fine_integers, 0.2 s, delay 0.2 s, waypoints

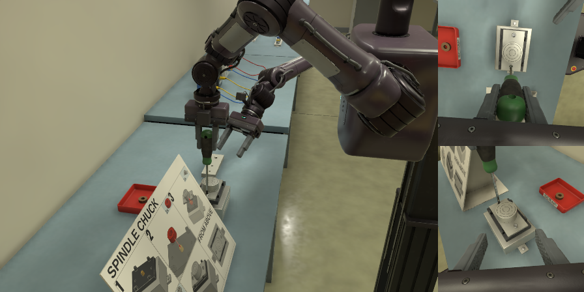R 443 -99 162, 37 70 -61, 88 -47 0, 70. L 482 38 241, 1 0 -100, -100 1 -1, 31. Base. Camera 240 1005 741, 19 -87 -45, -98 -21 0
44345,-9877,16179,-21214,-12770,-10346,7010,48245,3782,24085,-22091,22225,-134,3133,0,0,0

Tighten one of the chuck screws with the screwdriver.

44374,-9869,16221,-21353,-12678,-10332,7010,47980,3956,24304,-12757,28725,56,0,-32,-5,-6
